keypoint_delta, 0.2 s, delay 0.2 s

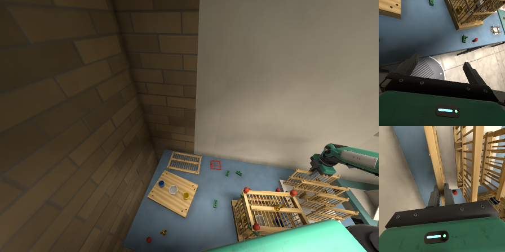R 729 706 392, 2 100 0, -19 1 -98, 11. L -28 725 -27, 60 69 41, 75 -32 -57, 110. Base. Head -10 40. Camera 892, 0 64 76, 100 0 0

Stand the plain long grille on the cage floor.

R499478500499501490503500512 L500500500 B500500500
